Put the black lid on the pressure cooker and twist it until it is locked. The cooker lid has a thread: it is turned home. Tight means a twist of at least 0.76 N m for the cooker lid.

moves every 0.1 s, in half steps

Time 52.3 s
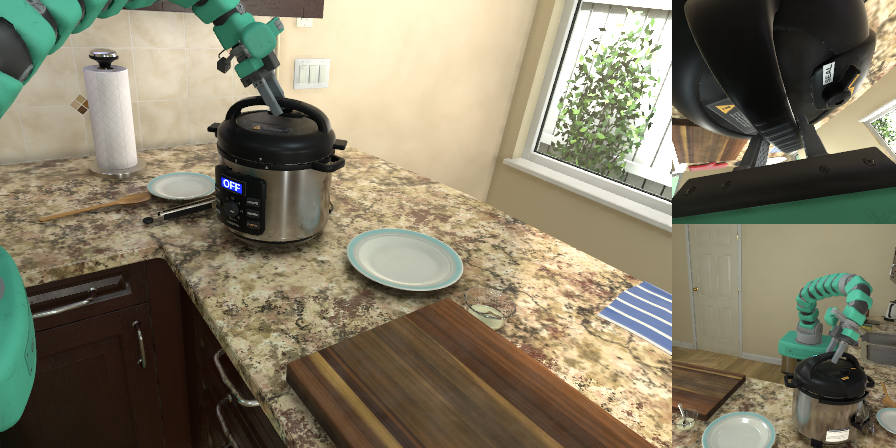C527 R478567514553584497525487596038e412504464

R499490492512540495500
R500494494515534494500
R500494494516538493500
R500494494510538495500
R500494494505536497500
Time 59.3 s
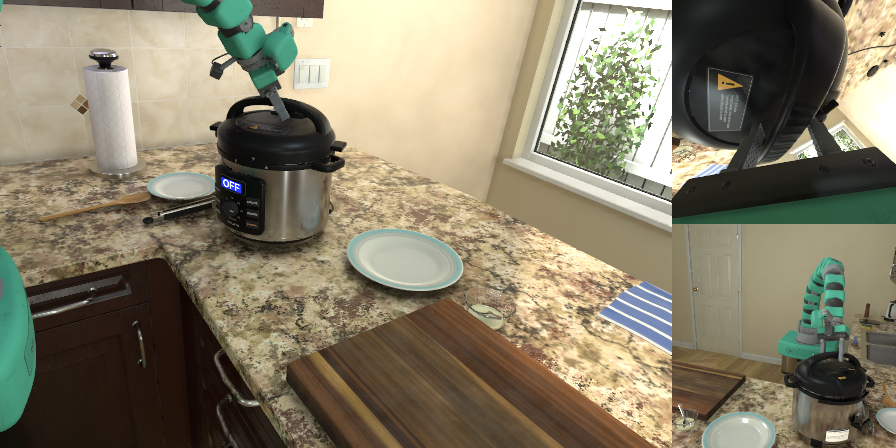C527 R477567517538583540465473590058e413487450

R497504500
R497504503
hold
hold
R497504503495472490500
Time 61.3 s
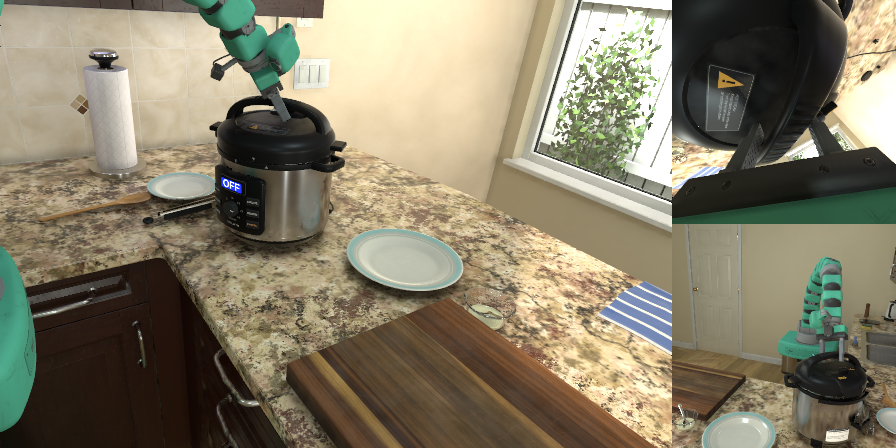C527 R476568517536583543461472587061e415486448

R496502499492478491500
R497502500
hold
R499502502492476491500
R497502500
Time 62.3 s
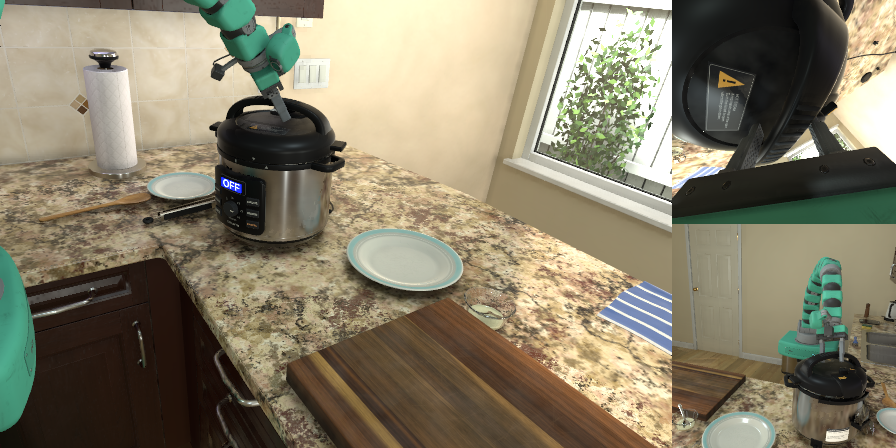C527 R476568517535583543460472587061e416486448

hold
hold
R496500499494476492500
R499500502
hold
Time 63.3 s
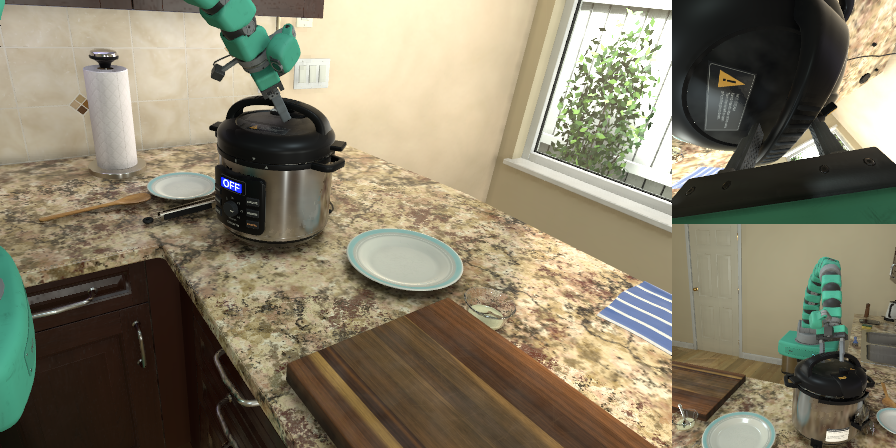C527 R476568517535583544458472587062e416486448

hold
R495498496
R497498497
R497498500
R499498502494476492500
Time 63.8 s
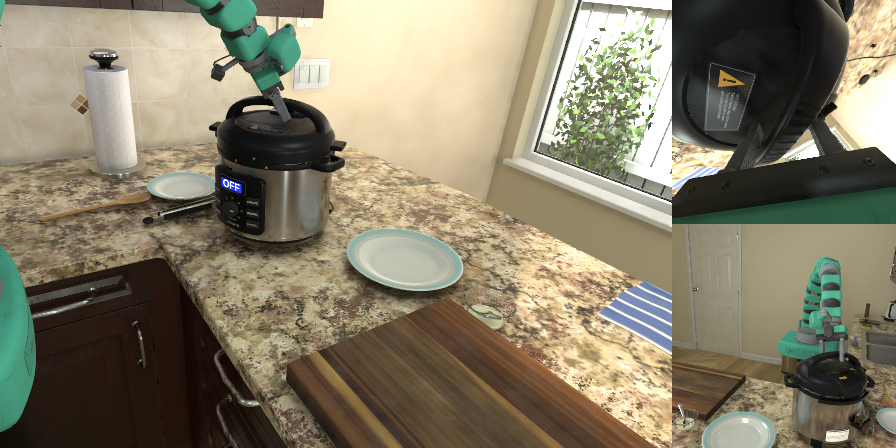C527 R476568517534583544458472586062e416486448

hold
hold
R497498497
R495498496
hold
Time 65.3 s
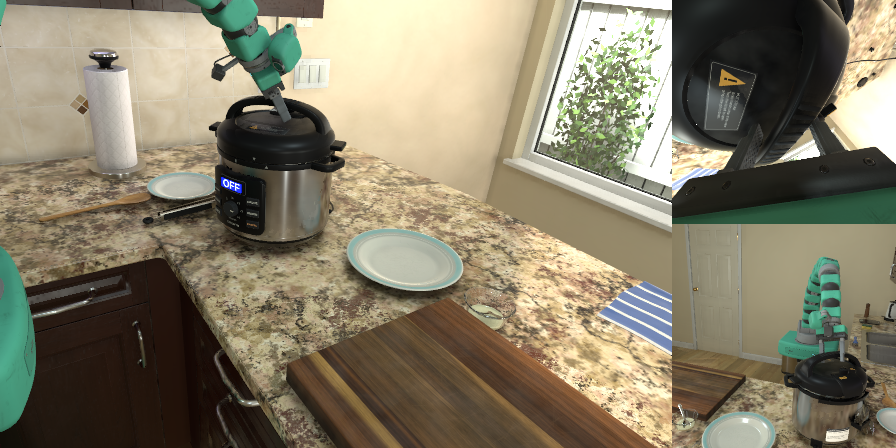C527 R476568517533583544456472585063e417486448

R495498496
R494498495
hold
R495498496
R496498499
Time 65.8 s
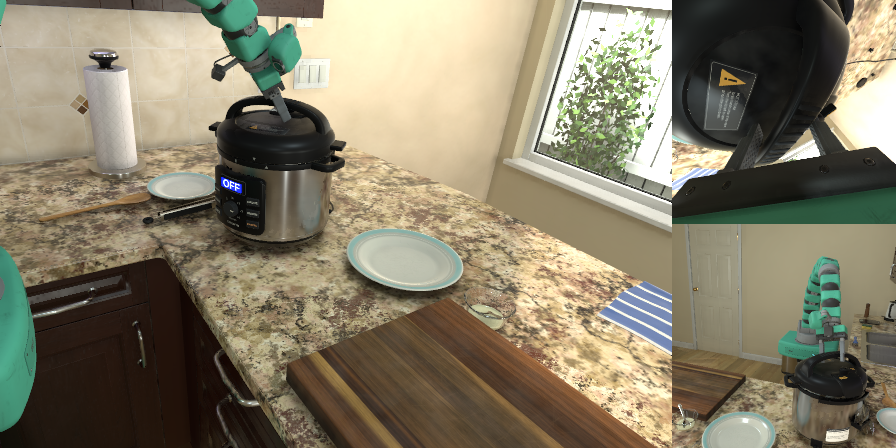C527 R476568517533583545456472585063e417486447

R499498502495476490500
hold
hold
hold
R497498497
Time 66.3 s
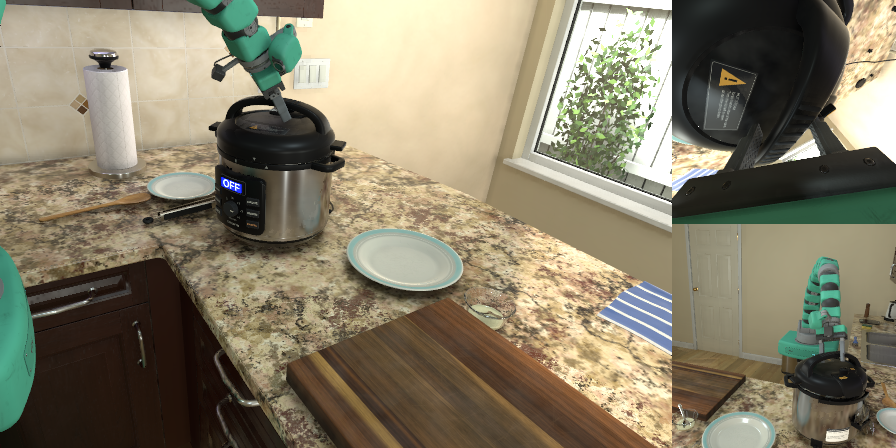C527 R476568517533583545455472585064e418486447

R495498496493476489500
hold
hold
R495500496492476491500
R497500497
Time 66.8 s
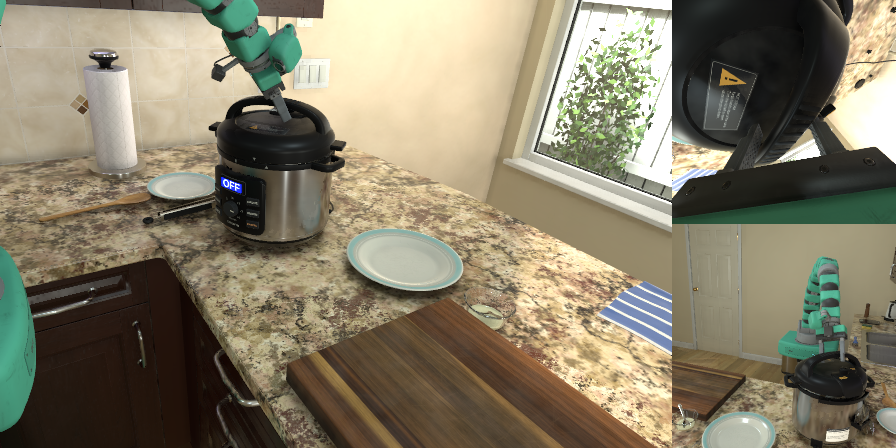C527 R476568517532583545454472584064e418486447

R499498502
R499498502493476489500
R500498503
R499498502493476489500
R498498499
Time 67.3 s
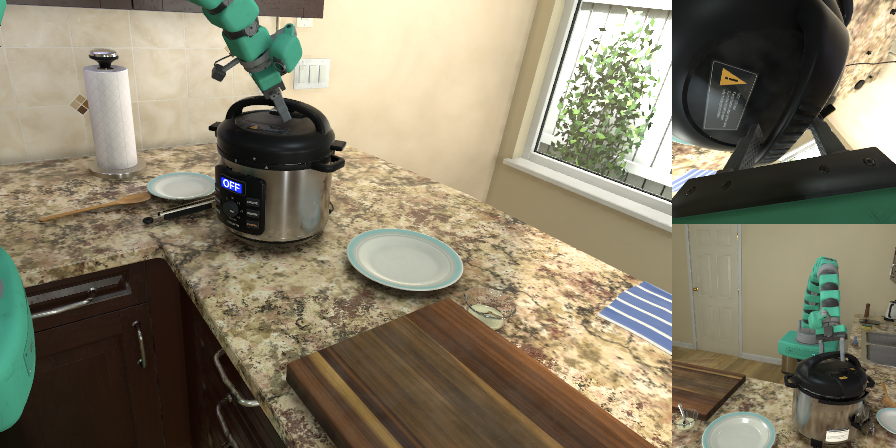C527 R476568517532583545454472584064e418486447

R495498496
R495500496493476489500
hold
hold
R498500499492474491500
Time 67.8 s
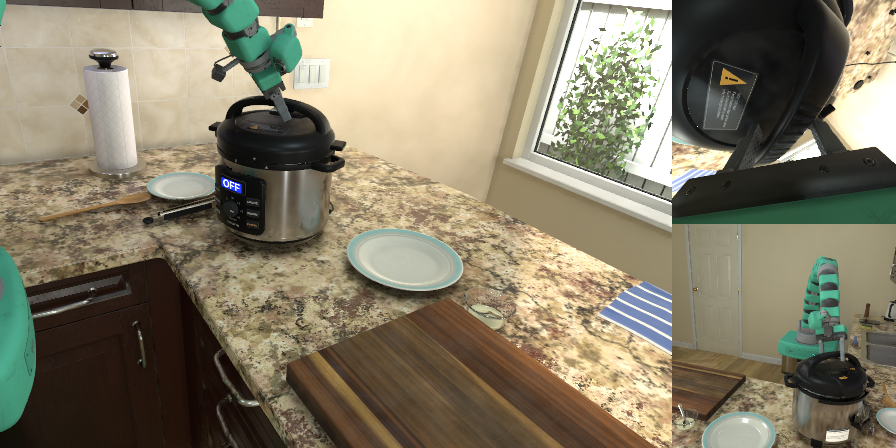C527 R476568517532583546453472584064e418486446

R499500502
hold
R500498503
R499498502
R498498499
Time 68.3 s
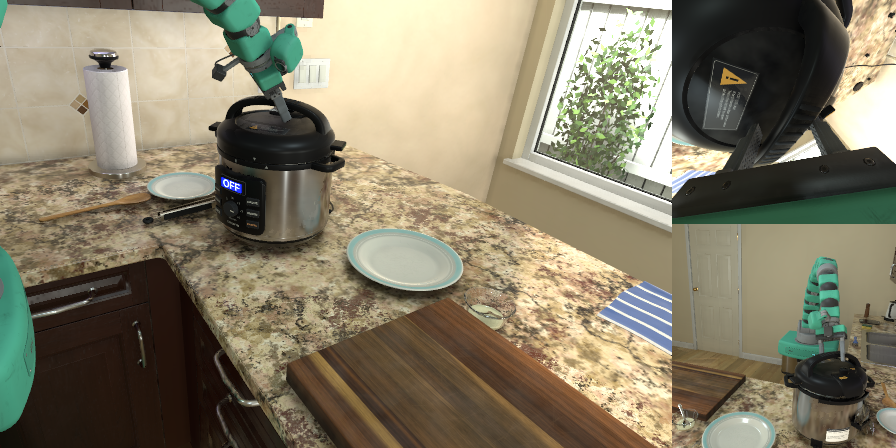C527 R476568517531583546453472583065e419486446

hold
R498498499493476489500
hold
hold
R497502497493476489500
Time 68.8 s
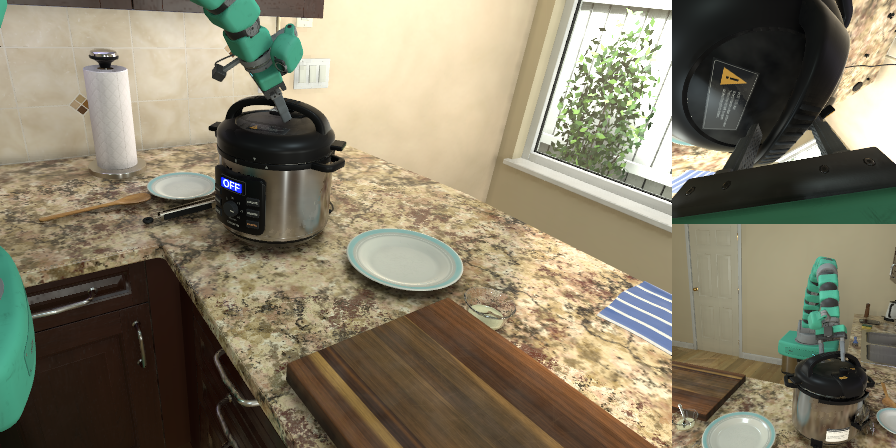C527 R476568517531583546452471583065e419486446

R495504496493474489500
R497504497
R500504497
R500504500492472488500
hold
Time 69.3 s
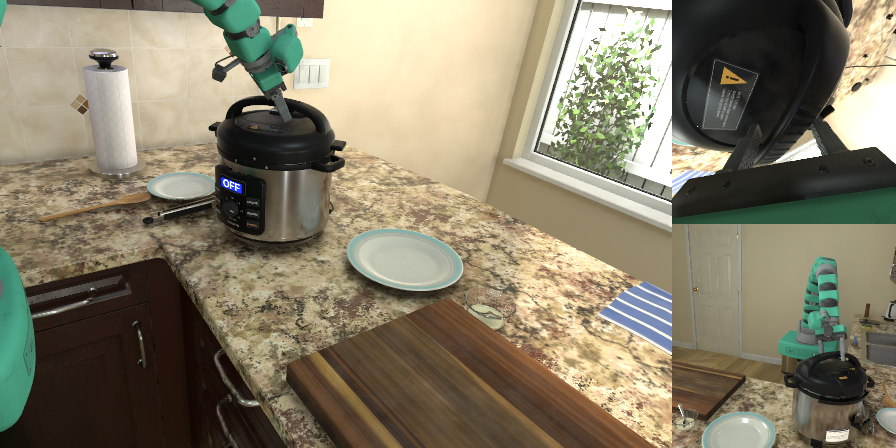C527 R476568517530583547452471583066e420486446

R497504503
R496504505492472488500
R495504503493470489500
R492504501
R493504499493470489500
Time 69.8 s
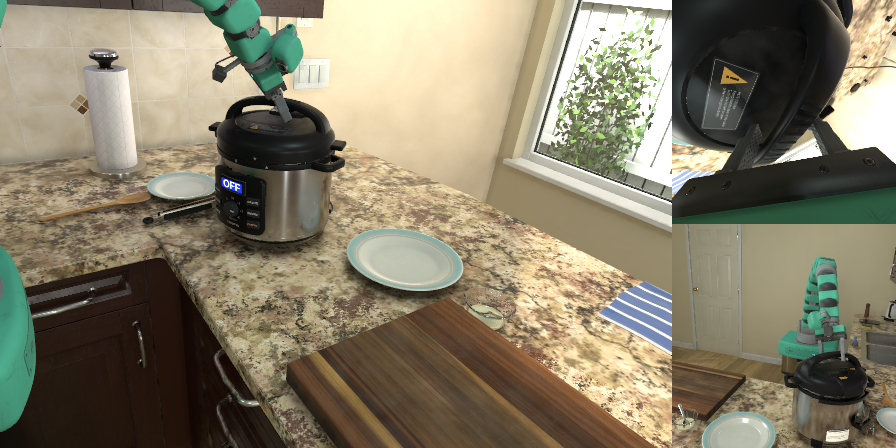C527 R476568518530583547450471582067e420486445

R495504496
R497504495491472489500
R498504496
R501504498493472489500
R500504500
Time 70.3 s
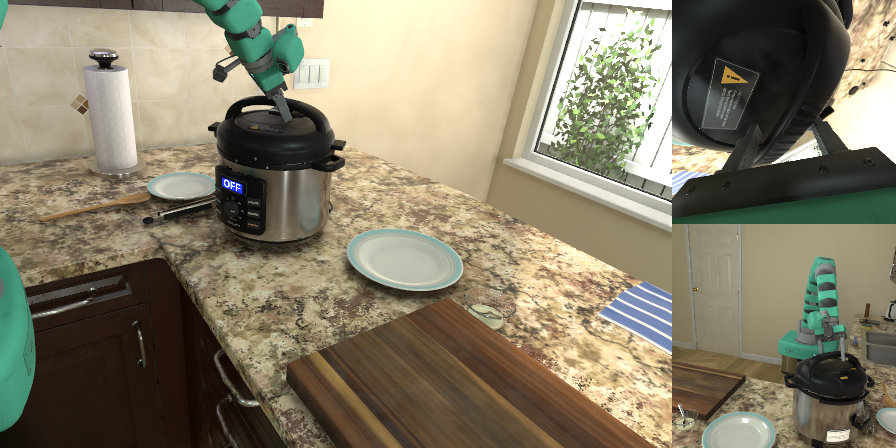C527 R476568518529583548449471581067e421486445

R499504502
R497504503493470489500
R497504500
hold
hold
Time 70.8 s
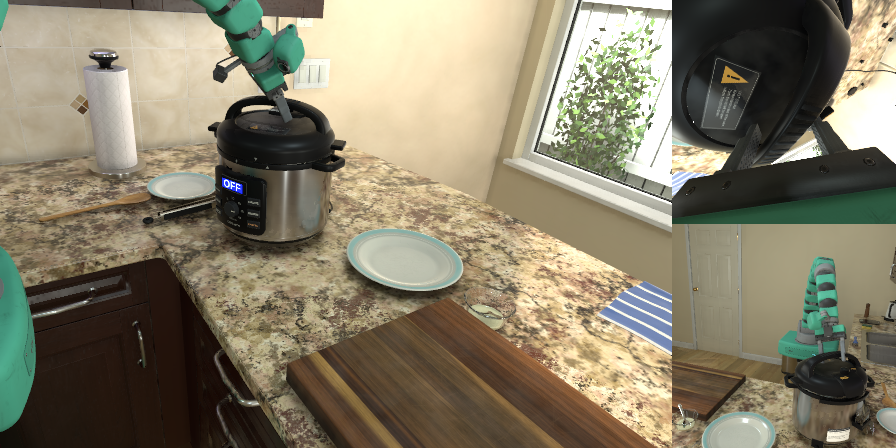C527 R476568518528583548448471580067e422486445

R494502498492470488500
hold
R494500495
hold
hold
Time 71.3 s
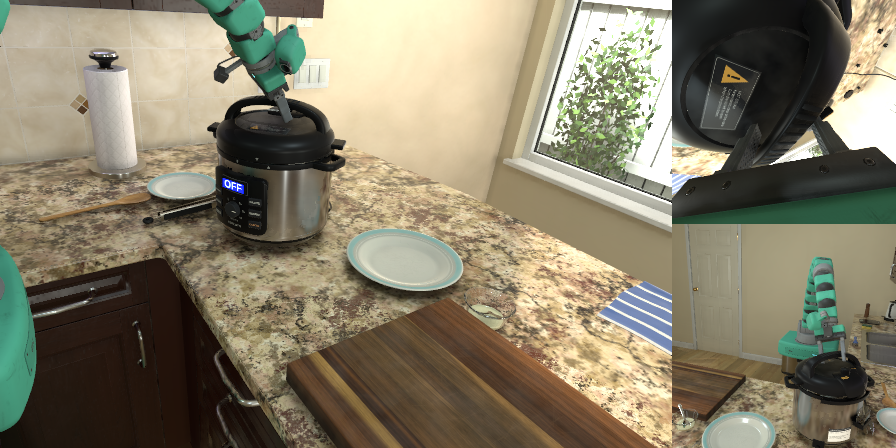C527 R475568518526583550445470578068e423486443

hold
hold
hold
R495500493492478488500
hold
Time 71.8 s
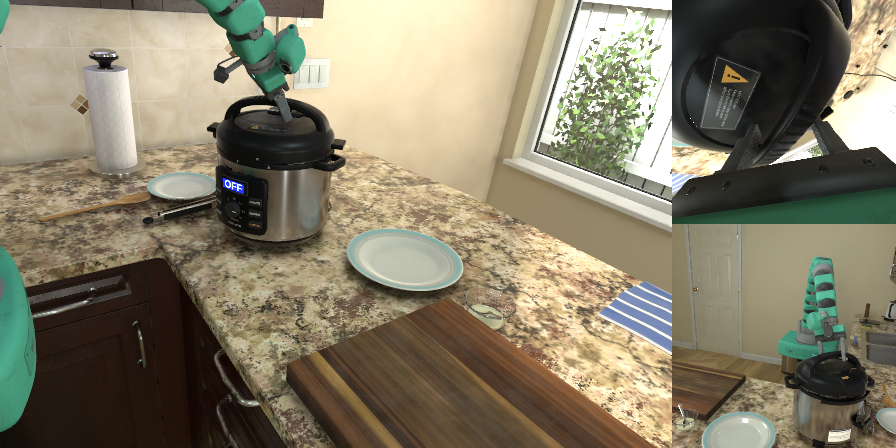C527 R475568518526583550445471578068e423486443

hold
hold
hold
hold
hold
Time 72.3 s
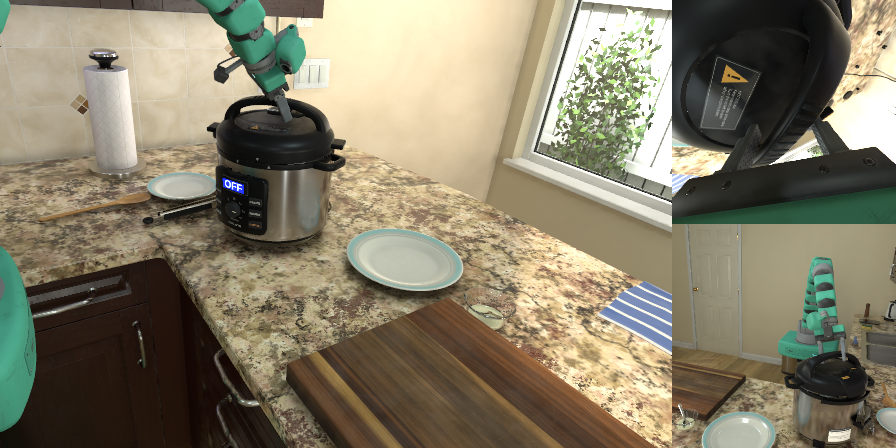C527 R475568518526583550444470578068e423486443

hold
R495500493492478488500
hold
hold
R498504496
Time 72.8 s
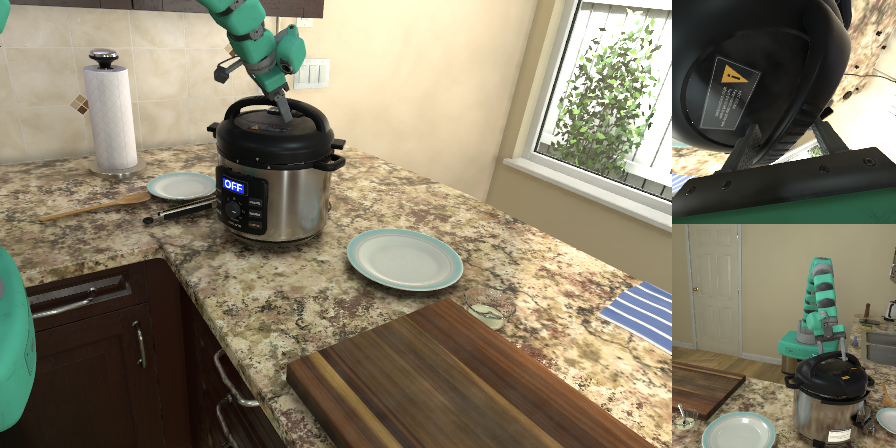C527 R475568518525583550444470577068e424486443

R498508499
R498510499492476488500
R501510498
R501508498490476487500
hold
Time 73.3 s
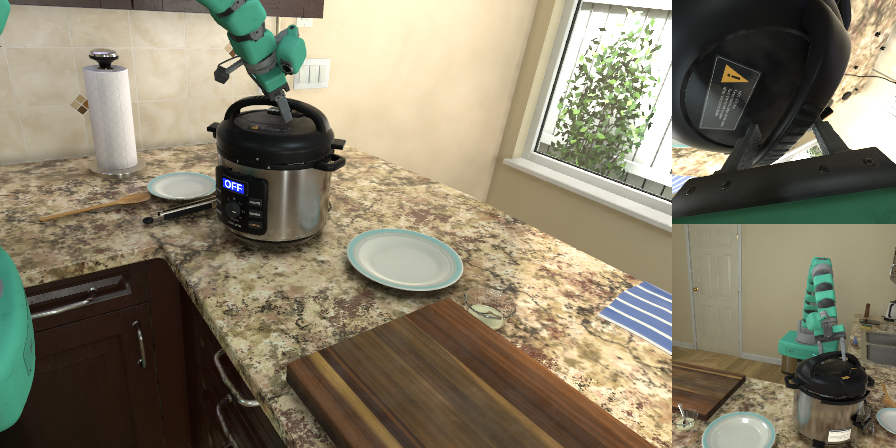C527 R475568518525583550444470577068e424486443

hold
R500508497492474485500
R498508499
R497508500490474487500
hold
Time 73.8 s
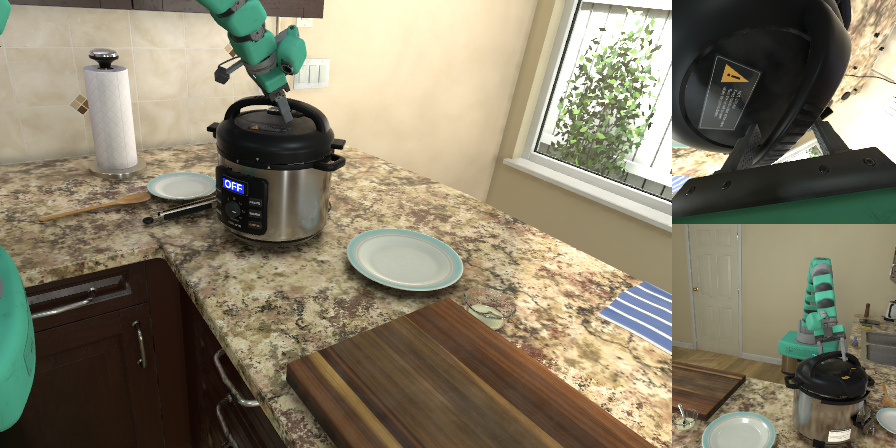C527 R475568518524583551443470577069e425486443

R498508499
R498508499492472485500
R500508497
hold
hold
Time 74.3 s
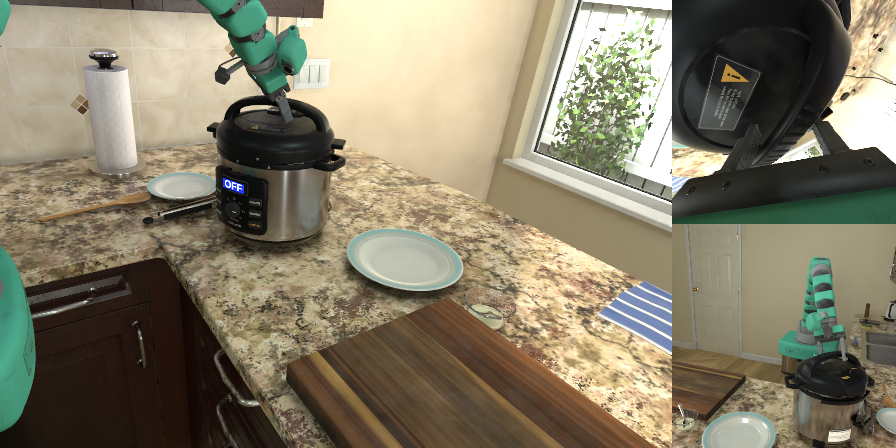C527 R475568518524582551443469576069e425486442

R500508497490472487500
hold
R497508497492472485500
R497506497490472484500
hold
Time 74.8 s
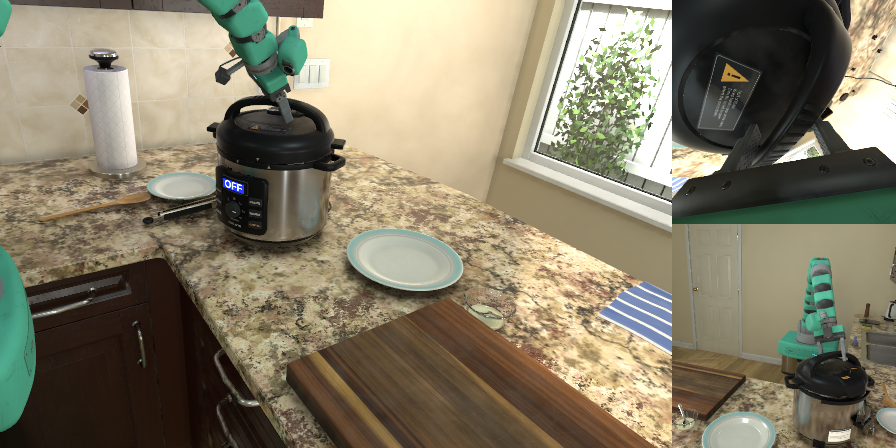C527 R475568518523582552442469575069e425486442

hold
R497508497490472484500
R495508496
R498510496
R500510497489474485500
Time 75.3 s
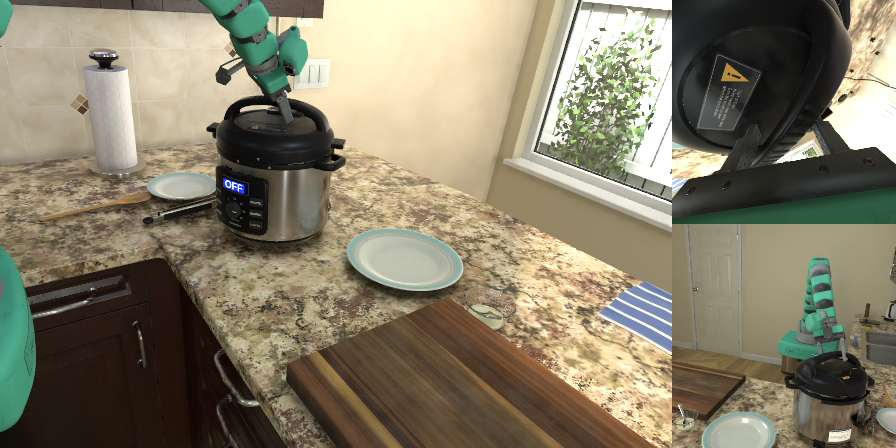C527 R475568519523582552441469574070e426486442

R501510498
R502512501490474484500
R500512503
R497512503
R496510502
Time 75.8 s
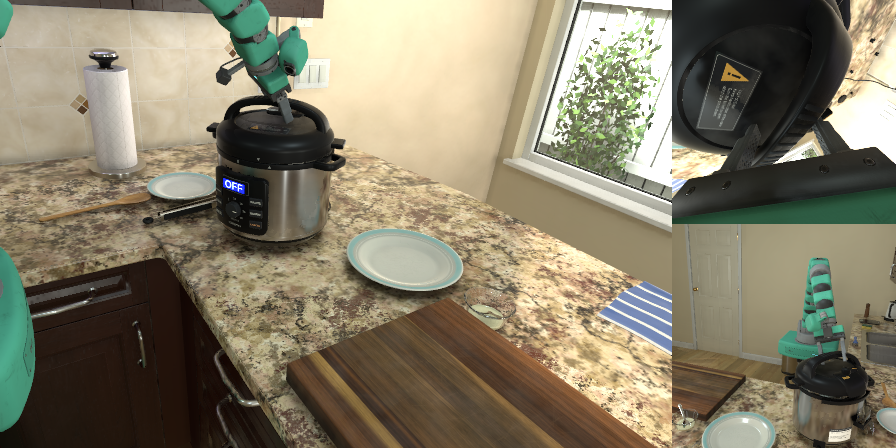C527 R475568519522582552441469574070e427487442

R494510500490472484500
R494510498
R497508495
hold
R500510494
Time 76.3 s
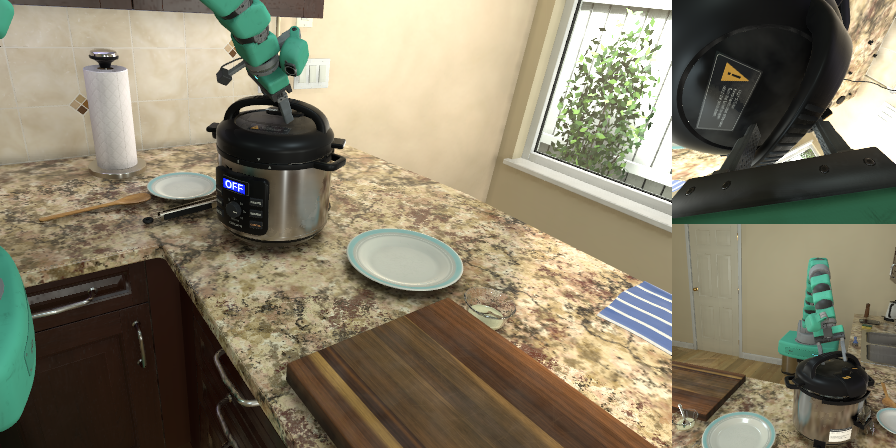C527 R475568519521582553440468573070e427487441

R500510497
R501510498
R500510500489474482500
R497510500
R496510499
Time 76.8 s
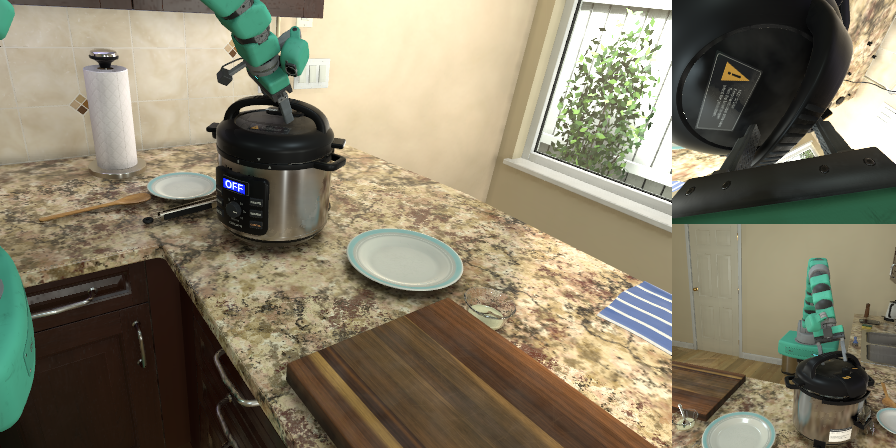C527 R475569519521582553439468573071e428487441

R494510498489474482500
R494508495
R495508493
R498508493489476482500
R501508493
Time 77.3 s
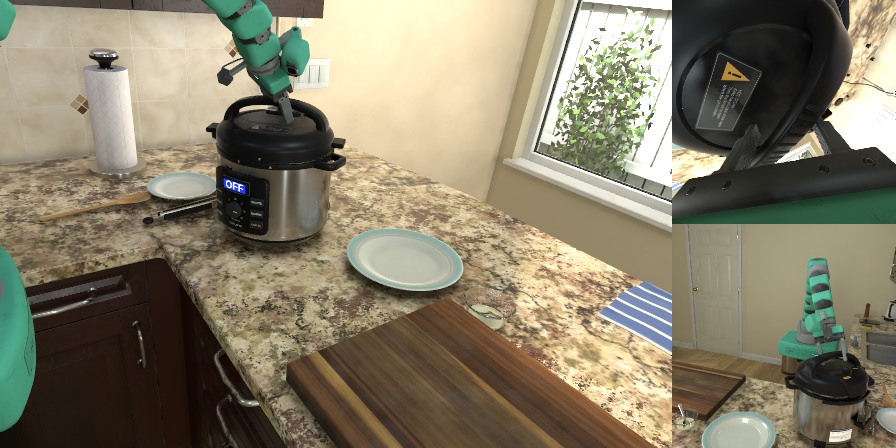C527 R475569519520582553438468572071e428487441

R501510496
R501510498
R500510500489476482500
R498510499
hold
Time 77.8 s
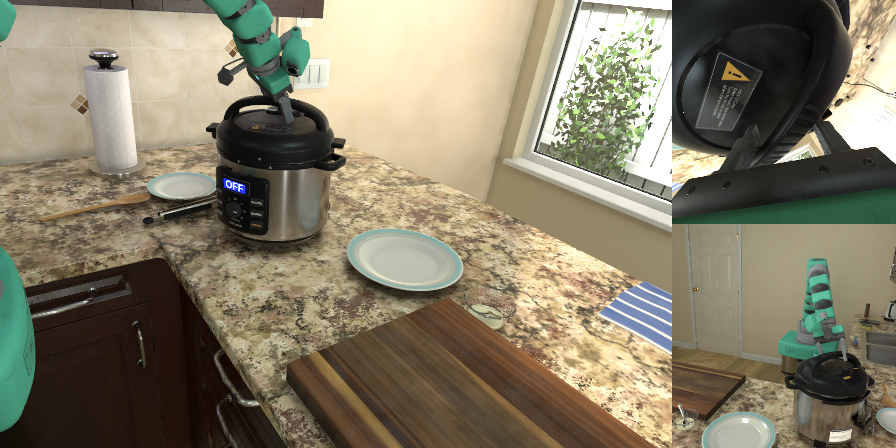C527 R475569519519582553438468572071e429487441

R498508496
hold
hold
R495508496490474484500
R495510496
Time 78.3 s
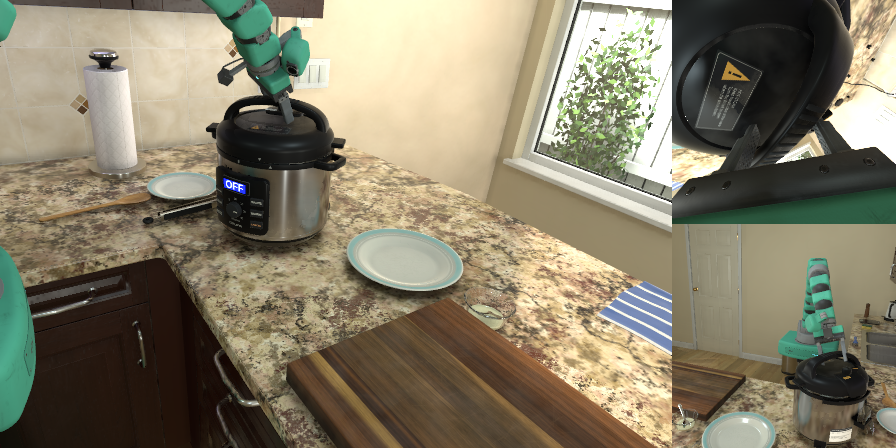C527 R475569519520582553438469572071e428487441

R498510496
R500510497
R501510498
R502512501491474482500
R500512503
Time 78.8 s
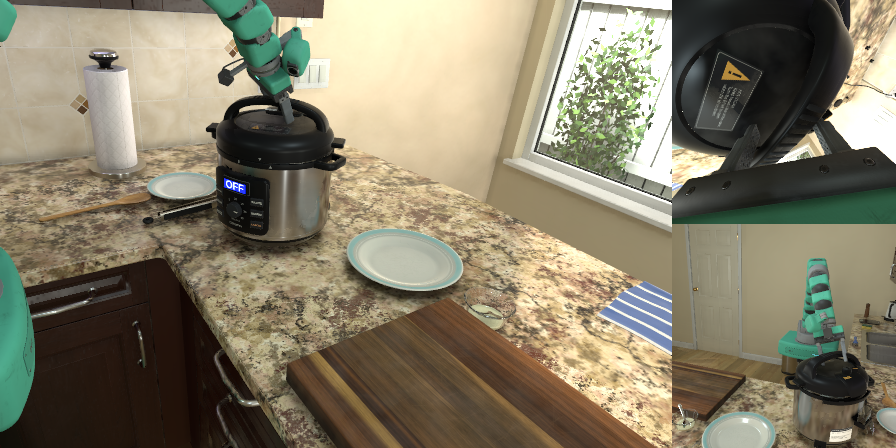C527 R475569519519582554437468571072e429487441

R497512503
R496512502
R494510500489474482500
R494510498
R495508496
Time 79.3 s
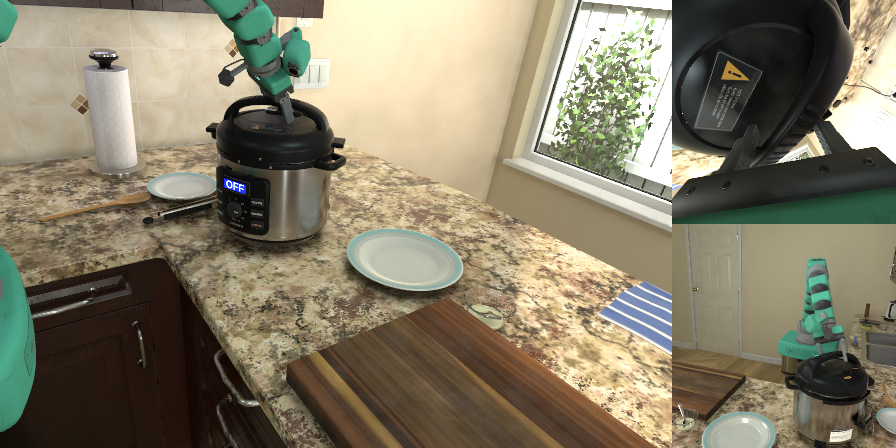C527 R475569519518582554436468570072e429487441

R497508495
R500510494490474481500
R500510497
R500510500
R499512502
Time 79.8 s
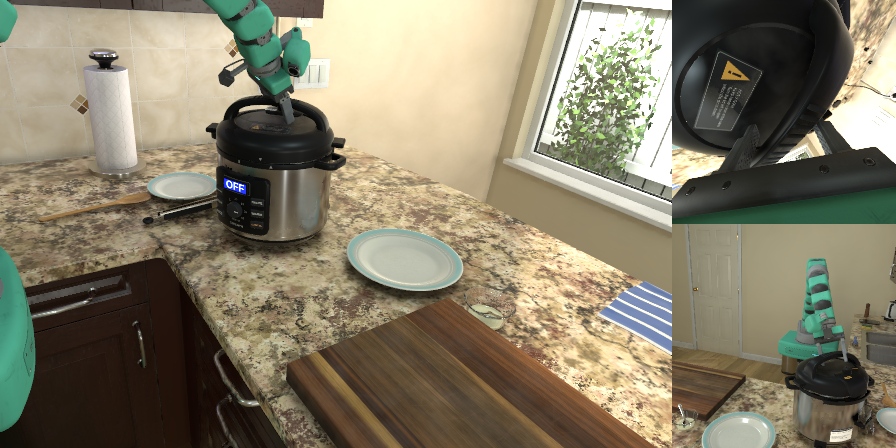C527 R475569520518582554436468570072e429487441

hold
R494510500489474482500
R494510498
R495508496
R495508493490474481500
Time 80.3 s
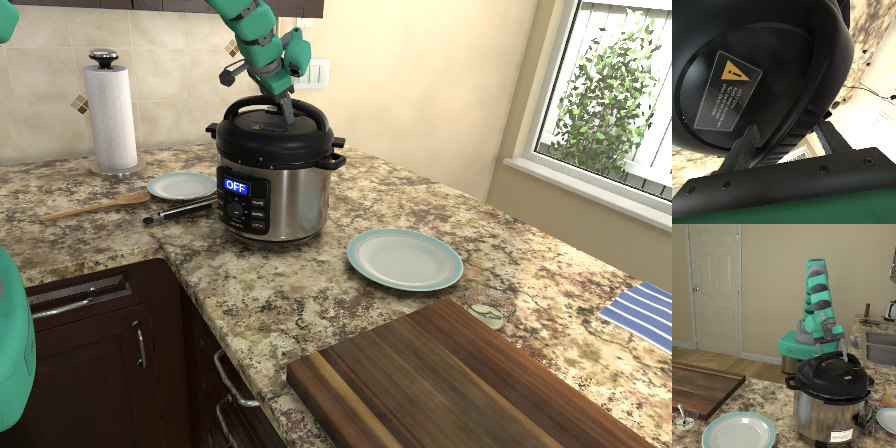C527 R475569520517582554435468569072e430488441

R498508493
R501508493
R501510496
R501510498
R500510500490476481500
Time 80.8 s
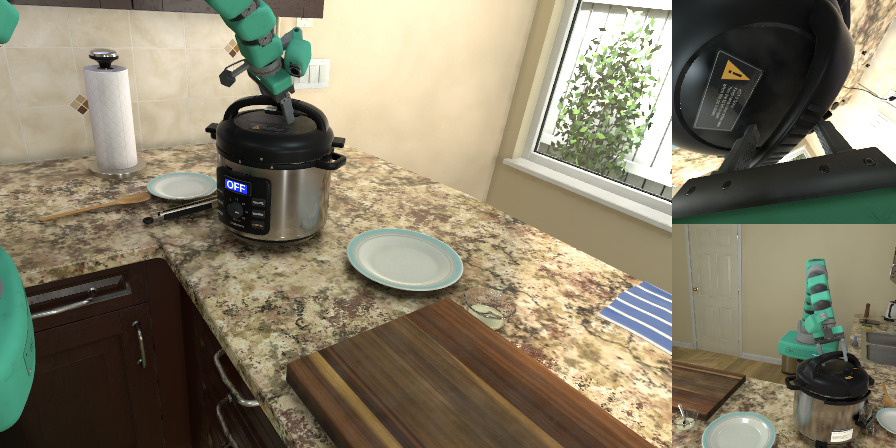C527 R475569520517582554434468568073e431488441

R498510499
hold
R498508496
R498508496491474482500
hold
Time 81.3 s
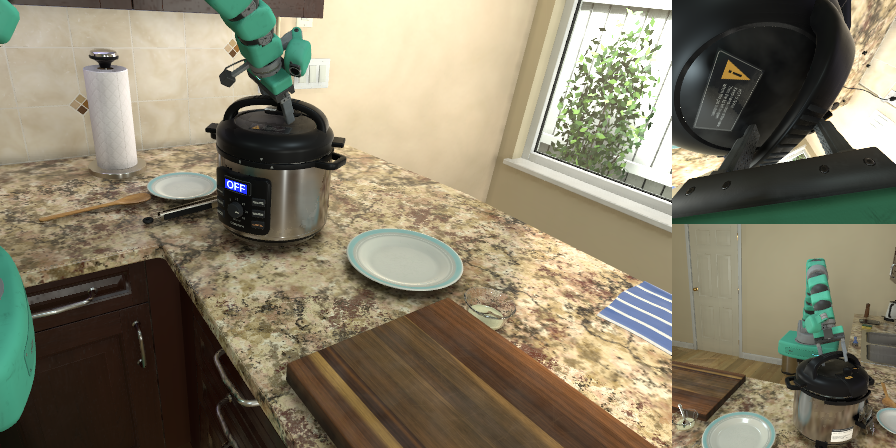C527 R475569520517582554434468568073e430488441

hold
R497508495
R495510496
R497510497
R500510497
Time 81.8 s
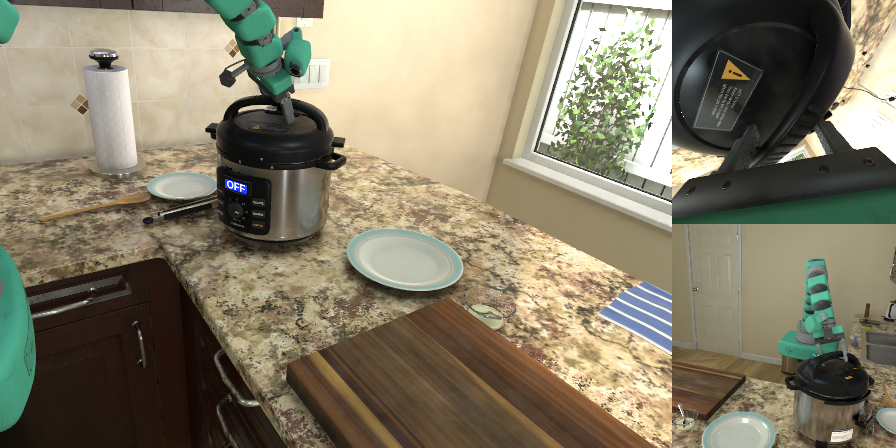C527 R475569520517582554434469568073e430488441

R500512500490474484500
R500512503491474482500
R499512504
R496512505
R495510503
